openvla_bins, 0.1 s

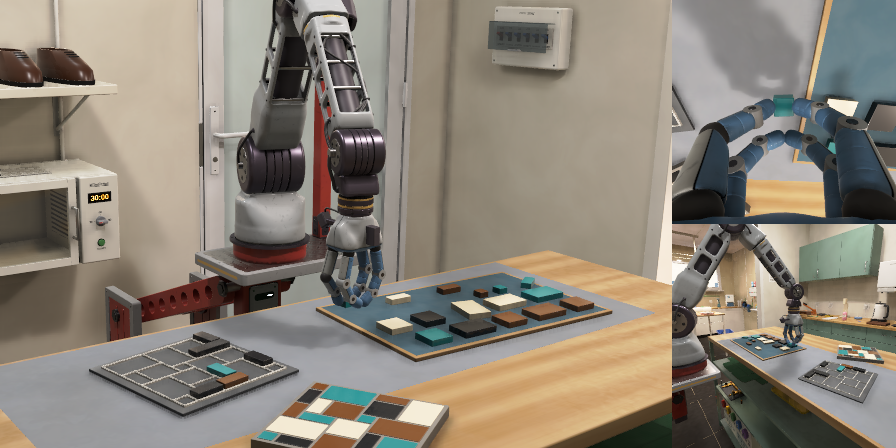R 29 126 1589, -2 97 24, 74 -14 66, 16, tips 18 -16 146, 18 16 146, -18 7 143, -18 -6 143. Camera 570, 2 -97 -23

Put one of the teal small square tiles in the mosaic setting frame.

118 131 113 128 126 128 3 128 128 128 128 128 128 128 128 128 128 128 128
